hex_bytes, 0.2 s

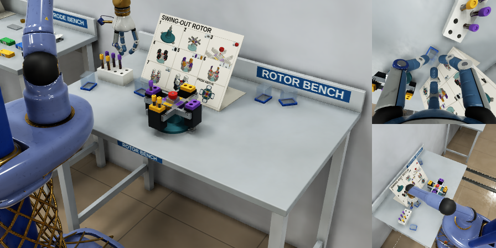R -245 761 1764, 0 100 0, 63 0 77, 24, tips 0 -20 147, 17 10 147, -18 10 147. Base. Camera 943, 0 53 85, 100 1 0

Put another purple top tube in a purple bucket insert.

9FD9188268038038F7D58800800800800800800800800800800800800
